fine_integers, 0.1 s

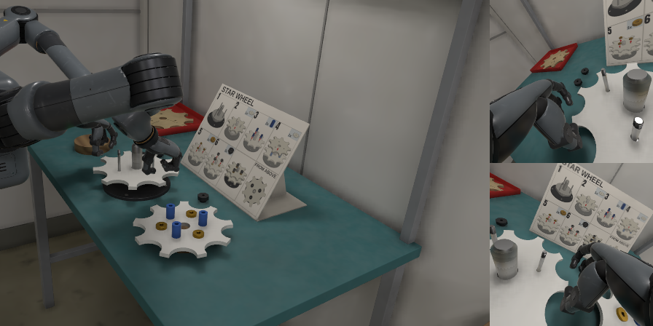R 478 -134 951, 5 18 -98, 98 -21 2, 21, tips 17 20 108, 26 72 109, 6 44 75, -13 40 67. L 427 92 940, 12 -14 -98, -80 -59 -1, 21, tips 17 -20 108, 26 -72 109, 6 -44 74, -13 -40 66. Base. Camera -216 -1130 1539, 65 64 -41, 72 -68 9
47780,-13448,95127,-23504,-19049,-2390,2134,1728,2013,10796,2629,7227,10908,560,4366,7504,-1311,4032,6664,42659,9165,93953,27290,-13797,2602,2106,1693,-2033,10793,2630,-7226,10870,560,-4352,7442,-1309,-4000,6625,0,0,0

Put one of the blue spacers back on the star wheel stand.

47782,-13448,95100,-23502,-19049,-2386,4515,1675,345,12119,2781,9263,12357,560,6112,10787,-1324,3995,6632,42654,9164,93933,27289,-13797,2596,2097,1684,-2041,10800,2591,-7223,10873,560,-4432,7375,-1315,-3999,6636,-3,0,4
